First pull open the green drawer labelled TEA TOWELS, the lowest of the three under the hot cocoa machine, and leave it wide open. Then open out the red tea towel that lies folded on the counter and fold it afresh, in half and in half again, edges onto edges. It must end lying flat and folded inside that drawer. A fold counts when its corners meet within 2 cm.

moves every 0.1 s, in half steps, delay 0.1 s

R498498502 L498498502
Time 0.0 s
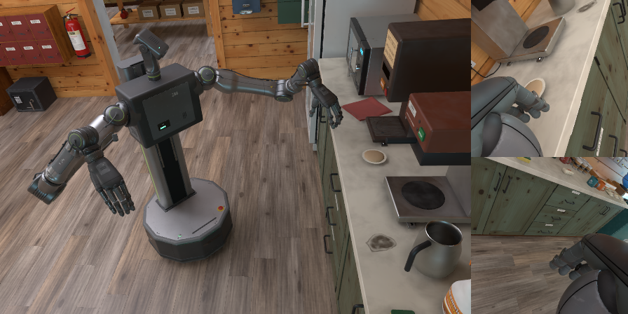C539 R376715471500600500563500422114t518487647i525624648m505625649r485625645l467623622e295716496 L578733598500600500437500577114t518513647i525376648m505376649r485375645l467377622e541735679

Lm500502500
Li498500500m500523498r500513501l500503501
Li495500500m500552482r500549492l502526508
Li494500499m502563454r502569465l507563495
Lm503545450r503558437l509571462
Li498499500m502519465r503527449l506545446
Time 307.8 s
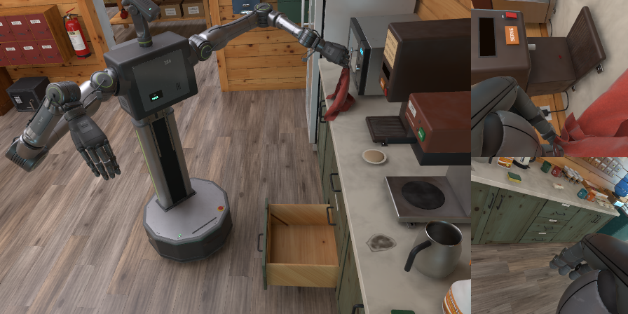C539 R376673472500600500563500423114t518487647i525624648m505625649r485625645l467623622e295675496 L620704676569562538451500587000t520453649i522436650m508447574r488449567l474450561e521653745

hold
hold
hold
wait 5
L501494524502492500500
L507490546504484501500
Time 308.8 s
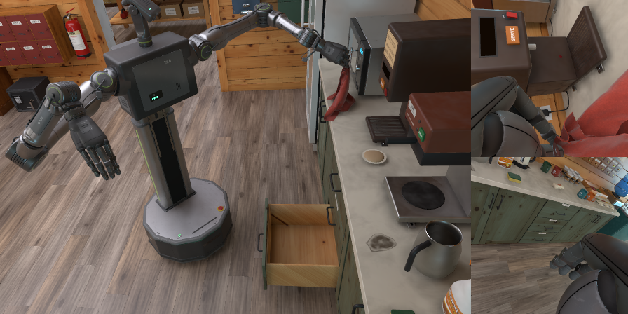C539 R376673472500600500563500423114t518487647i525624648m505625649r485625645l467623622e295675496 L621704676569562538451500587000t520453649i522436650m508447574r488449567l474450561e521653745

L513486569507476503500
L516484583509472502500
L517484590509468502500
L518482592511466502500
L518482592509466504500
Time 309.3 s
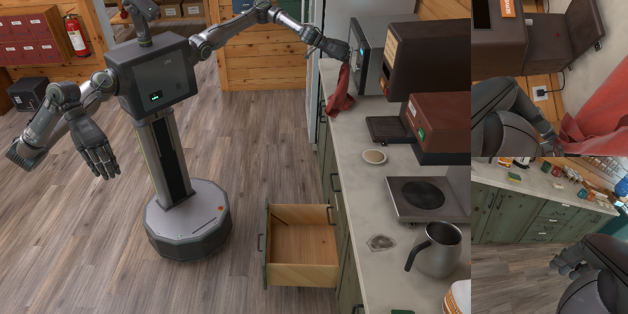C539 R376673472500600500563500423114t518487647i525624648m505625649r485625645l467623622e295675496 L624702690561561551438496578000t519453649i522436650m508447574r488449567l474450561e520646745

L518482592511466504500
L518482592511468504500
L518484594511468502500
L518484594509468502500
L518484592509468502500
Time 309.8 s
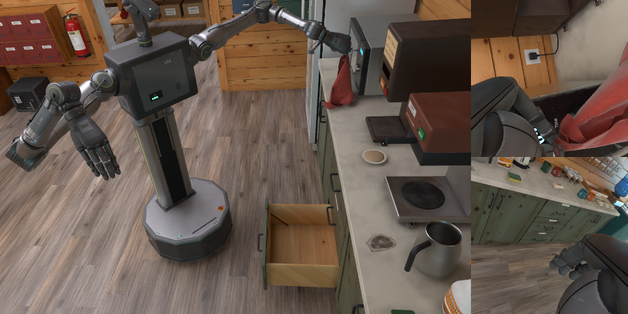C539 R376673472500600500563500423114t518487647i525624648m505625649r485625645l467623622e295675496 L627699708546558567423489562000t520453649i522436650m508447574r488449567l474450561e521648745

L514486583509470502500
L511488569509476502500
L505492546506484501500
L501494526
L498494511502496500500
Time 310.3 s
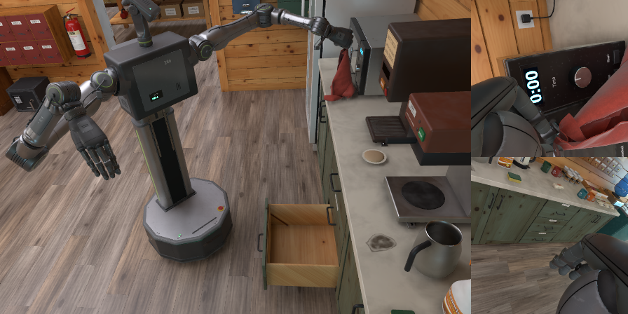C539 R376673472500600500563500423114t518487647i525624648m505625649r485625645l467623622e295675496 L630698721533556576414485549000t519453649i522436650m508447574r488449567l474450561e522654744

hold
hold
hold
hold
hold
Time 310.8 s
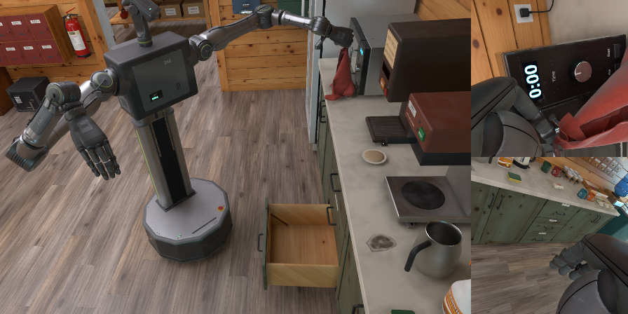C539 R376673472500600500563500423114t518487647i525624648m505625649r485625645l467623622e295675496 L630697723532556577413485547000t519453649i522436650m508447574r488449567l474450561e522655744

hold
hold
hold
hold
L492510522502494500500
L488524543502490500500
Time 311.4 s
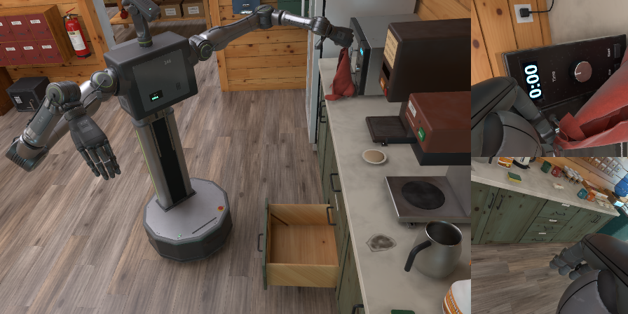C539 R376673472500600500563500423114t518487647i525624648m505625649r485625645l467623622e295675496 L630697723532555577413485547000t519453649i522436650m508447574r488449567l474450561e522655744

L486538564502486500500
L484546574504484501500
L485552580504484501500
L487558580502486502500
L488562576502490500500
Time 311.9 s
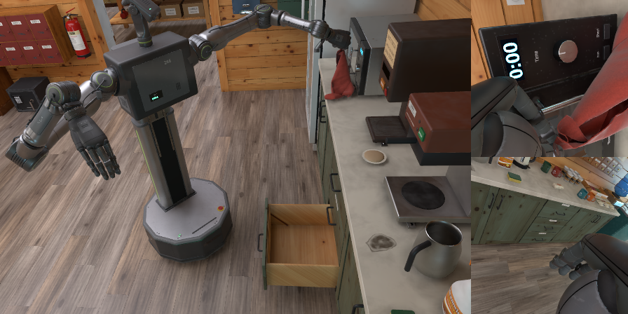C539 R376673472500600500563500423114t518487647i525624648m505625649r485625645l467623622e295675496 L628706735524554581409483538000t519453649i522436650m508447574r488449567l474450561e520656747

L492566573
L493570569500500498500
L496574566500504498500
L499576561500508498500
L501578559497508496500
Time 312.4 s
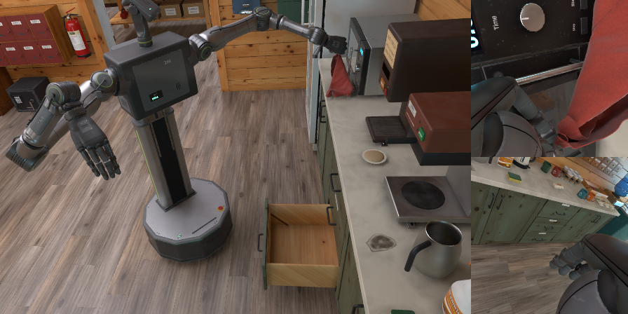C539 R376673472500600500563500423114t518487647i525624648m505625649r485625645l467623622e295675496 L627719748523553581408484536000t519453649i522436650m508447574r488449567l474450561e517662751

L500578551497508496500
L500572545497508496500
L501566536498508498500
L500560531498508498500
L501558526498508498500
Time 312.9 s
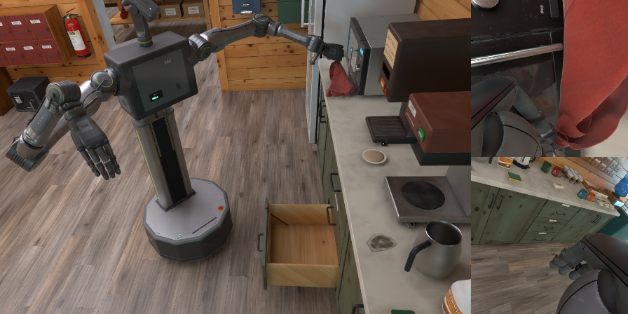C539 R376673472500600500563500423114t518487647i525624648m505625649r485625645l467623622e295675496 L628733757527554579410486541000t519453649i522436650m508447574r488449567l474450561e515670754

L500556522498508498500
L500556520498508498500
L499556518498508498500
L501556518498508498500
L501558518498508498500
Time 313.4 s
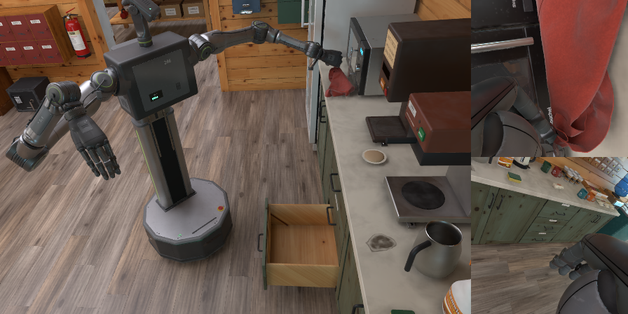C539 R376673472500600500563500423114t518487647i525624648m505625649r485625645l467623622e295675496 L629746761532555577412487546000t520453649i522436650m508447574r488449567l474450561e512683755

L501554518498508498500
L501550516500508498500
L498534511
L497518507500504498500
hold
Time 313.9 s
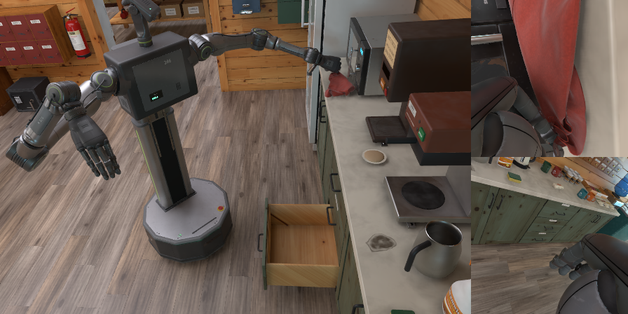C539 R376673472500600500563500423114t518487647i525624648m505625649r485625645l467623622e295675496 L630755764536556575414488550000t520453649i522436650m508447574r488449567l474450561e511690754

hold
hold
hold
Lt500487495i500515494m500500501r500500501
Lt499500498i498502498m500501506r500501502l500500503
Lt499513500i497486500m500502509r501502506l502504506
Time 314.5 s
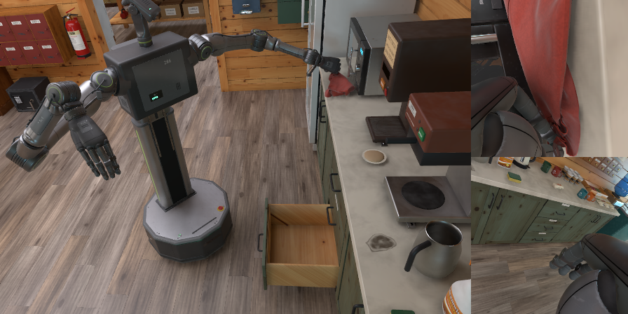C539 R376673472500600500563500423114t518487647i525624648m505625649r485625645l467623622e295675496 L630756764537556574415488551000t519453648i520436650m508447575r488450567l474450561e511691754

Lt499518500i498486499m500501507r500502510l501503508
Lt500517500i498482500m500500504
Lt500508500i499491500m500500503r500500505l500500504
hold
Li500499500m500500503
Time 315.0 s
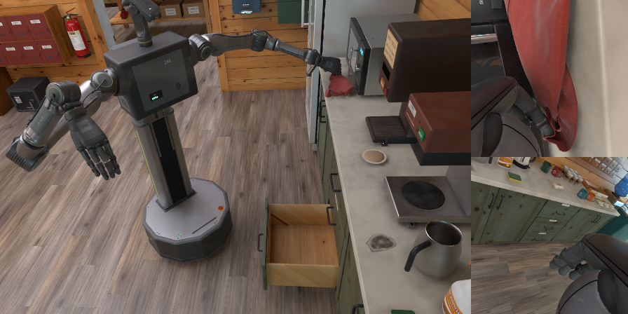C539 R376673472500600500563500423114t518487647i525624648m505625649r485625645l467623622e295675496 L630756764537556574415488551020t518471648i518418650m508449585r488452578l474453570e511691754

Lm500500503
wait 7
L496486499
L496468499
L494450499
L492440500
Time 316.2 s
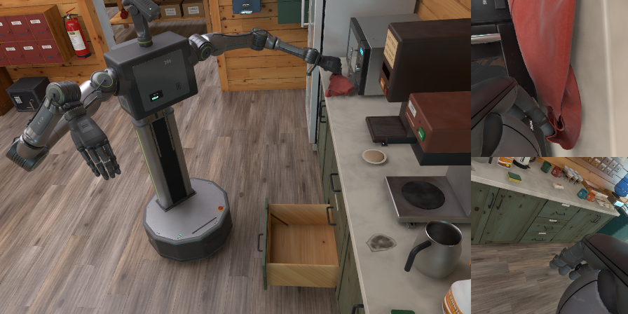C539 R376673472500600500563500423114t518487647i525624648m505625649r485625645l467623622e295675496 L630753764537556574415488551020t518471648i518417649m508449588r488452578l475453570e511687755

L489436494
L486436482498502500500
L482438459496506503500
L474444428493510503500
L466448397491514504500
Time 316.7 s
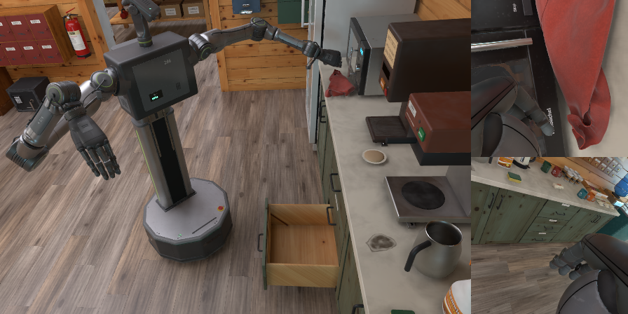C539 R376673472500600500563500423114t518487647i525624648m505625649r485625645l467623622e295675496 L628743761538557573416489553020t518471648i518417649m508449588r488452578l475453570e511676757

L462452375489518504500
L460458363487522505500
L458466357485524505500
L456474356485526507500
L458482355485530507500
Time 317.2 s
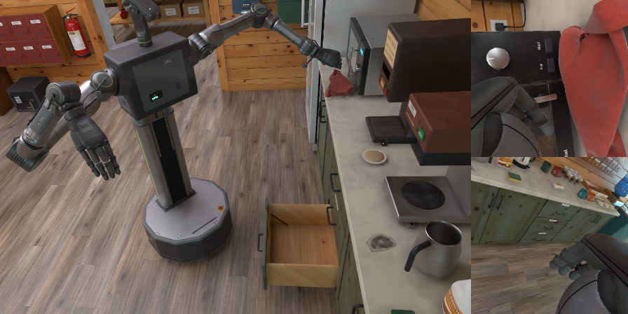C539 R376673472500600500563500423114t518487647i525624648m505625649r485625645l467623622e295675496 L622735733546564562425492565020t518471648i518417649m508449588r488452578l475453570e514653754

L458488355485532507500
L460492355483534505500
L461494359483534505500
L461494361483534505500
L466494376485530505500
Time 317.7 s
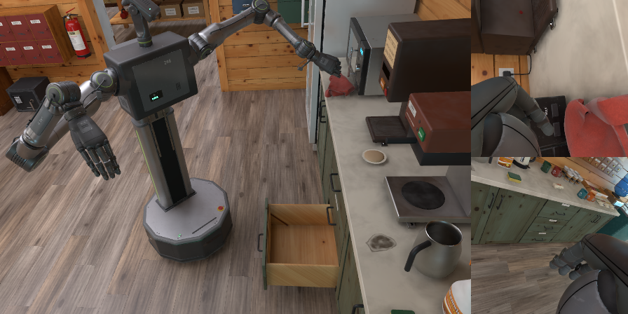C539 R376673472500600500563500423114t518487647i525624648m505625649r485625645l467623622e295675496 L615734705555571544441496580020t518471648i518417649m508449588r488452578l475453570e515651751

L470494398487526505500
L480494426490518502500
L486496458494512501500
hold
hold
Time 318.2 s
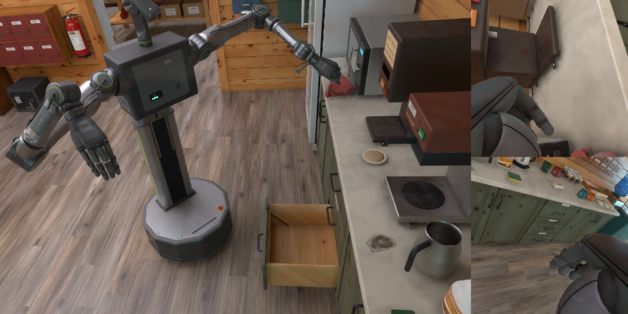C539 R376673472500600500563500423114t518487647i525624648m505625649r485625645l467623622e295675496 L612734690558574533450500587020t518471648i518417649m508449588r488452578l475453570e516657752

hold
hold
hold
L513508514502508500500
L529518523502516500500
L541528531502520502500
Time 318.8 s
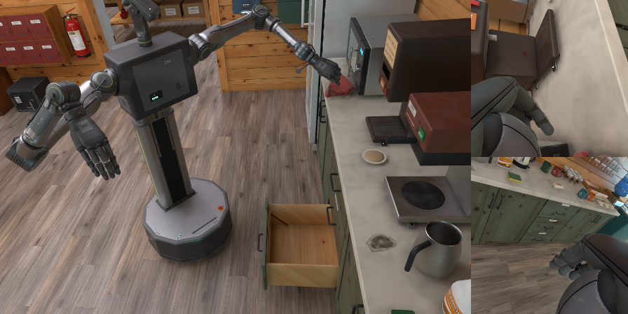C539 R376673472500600500563500423114t518487647i525624648m505625649r485625645l467623622e295675496 L613735690559574532453500588020t518471648i518417649m508449588r488452578l475453570e516658752

L543528531502522502500
L540528529502520500500
L540524527502520500500
L537524525502520500500
L537524525502520500500
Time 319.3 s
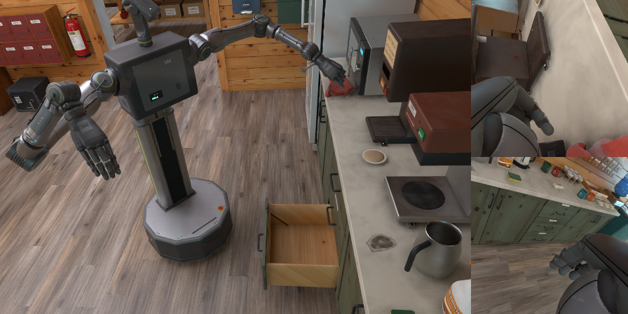C539 R376673472500600500563500423114t518487647i525624648m505625649r485625645l467623622e295675496 L621741695562575525465498594020t518471648i518417649m508449588r488452578l475453570e515670753

L537524525502520500500
L535524524502520500500
L526516517
hold
hold
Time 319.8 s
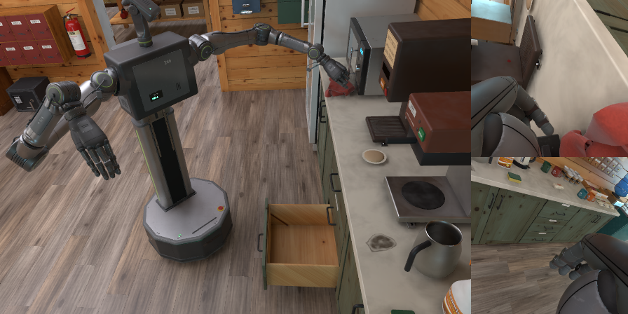C539 R376673472500600500563500423114t518487647i525624648m505625649r485625645l467623622e295675496 L628746699564575518476496597020t518471648i518417649m508449588r488452578l475453570e516681751

hold
hold
hold
L498512502498504498500
L498526502493506497500
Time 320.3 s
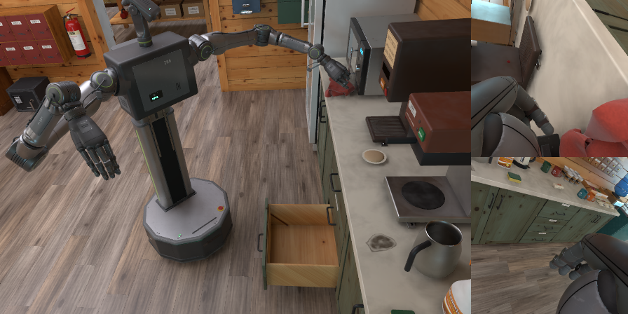C539 R376673472500600500563500423114t518487647i525624648m505625649r485625645l467623622e295675496 L629746700564574518477496597020t518471648i518417649m508449588r488452578l475453570e517683750

L498538502491508498500
L498540502491508498500
L498536502493506497500
L496530503496504499500
L496524501
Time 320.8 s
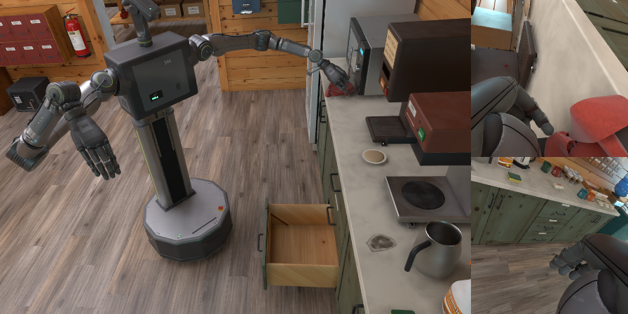C539 R376673472500600500563500423114t518487647i525624648m505625649r485625645l467623622e295675496 L629753700566574511482501598020t518471648i518417649m508449588r488452578l475453570e516690749

L496520501
L496514501
hold
hold
hold
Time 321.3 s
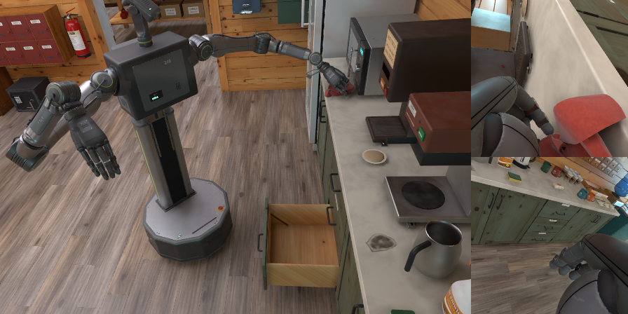C539 R376673472500600500563500423114t518487647i525624648m505625649r485625645l467623622e295675496 L629757700566574511482502598020t518471648i518417649m508449588r488452578l475453570e515693748

hold
Lt500498500i500503500
Lt500494500i500506500
hold
Lt500495500i500506500
Lt500495500i500506500
Li501506500
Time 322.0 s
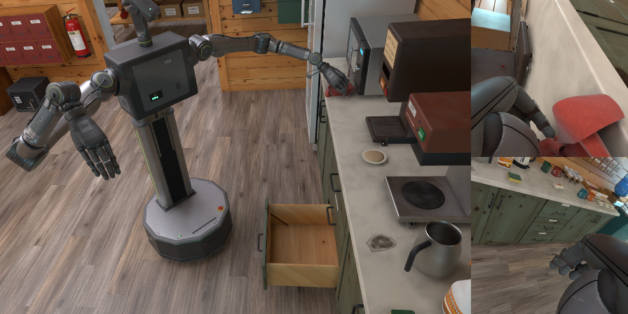C539 R376673472500600500563500423114t518487647i525624648m505625649r485625645l467623622e295675496 L629757700566574511482502598009t518464648i518425650m508449588r488452578l475453570e515693748

Lt500495500i501507500
Lt500495500i501506500
Lt500495500i501507500
Lt500495500i501507500
Lt500495499i501507499
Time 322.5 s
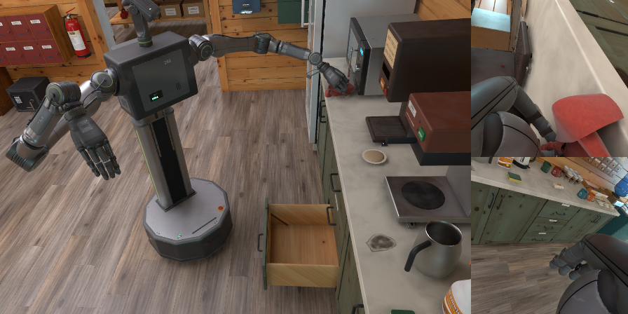C539 R376673472500600500563500423114t518487647i525624648m505625649r485625645l467623622e295675496 L629757700566574511482502598000t518457648i520435650m508449588r488452578l475453570e515693748

Lt500494499i501507498
Li501506498
Lt500495500i500505499
Lt500496499
Lt501490497i502511497m500500497r500500498l500500498
Lt502485495i503517494m500500496r500500496l501500497
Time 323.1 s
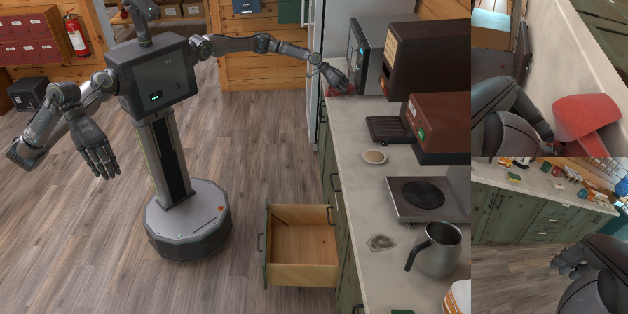C539 R376673472500600500563500423114t518487647i525624648m505625649r485625645l467623622e295675496 L629757700566574511482502598000t518455649i519437650m508449588r488452578l474453570e515693748

Ll501499497
Lt501484495m500500496r500500497l501499497
Lm500500496r500500497l501499497
Lm500500496r500500497
Lm500500496r500499497l500500497
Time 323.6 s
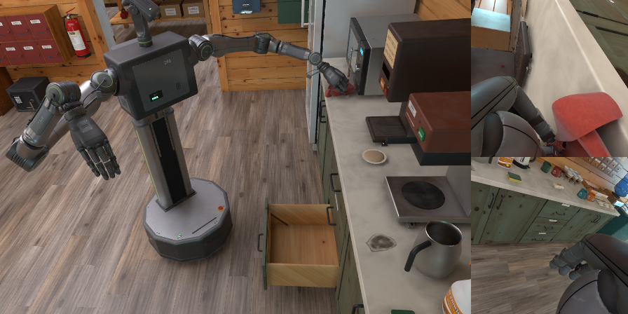C539 R376673472500600500563500423114t518487647i525624648m505625649r485625645l467623622e295675496 L629757700566574511482502598000t518455649i520437650m508448582r488452573l475452566e515693748

Lm500500496r500499497
Lm500500496r500499497l500499497
Lm500499497r499499497
hold
Lm500498499r499499498l500499499
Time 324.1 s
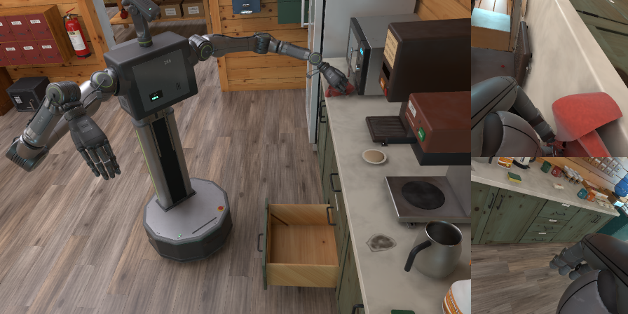C539 R376673472500600500563500423114t518487647i525624648m505625649r485625645l467623622e295675496 L629757700566574511482502598000t518455649i520437650m508447575r488450567l474451561e515693748

Lr500498498
Ll500499499
L498494500
L498480498
L497462496
L497446493
L497438486500498500500
L497436474500494500500
